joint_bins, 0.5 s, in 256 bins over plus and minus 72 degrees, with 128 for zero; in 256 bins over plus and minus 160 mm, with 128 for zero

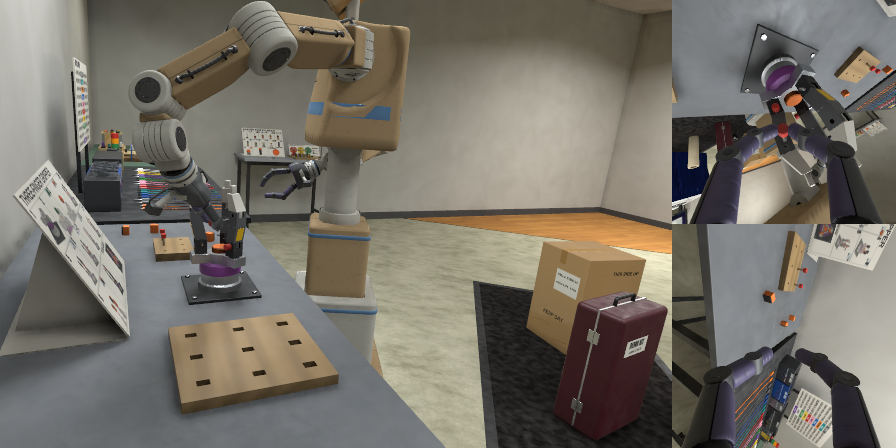R joints -37 18 -55 122 45 -9 -27, 240 -115 162, 88 22 -43, 35 33 88, 25, tips 0 -21 146, 0 21 146. L joints 88 59 -132 60 -61 63 -135, 294 436 187, -18 -67 -72, 74 -57 34, 9, tips 0 12 146, 0 -14 147. Torso joints 665. Base. Camera 84 1337 422, -5 -97 -24, -100 4 8

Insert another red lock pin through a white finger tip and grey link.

128 128 128 128 128 128 128 52 128 128 128 128 128 128 128 129 129 129 128 127 129 0 128 128 128 128 128 128 128 128 128 128
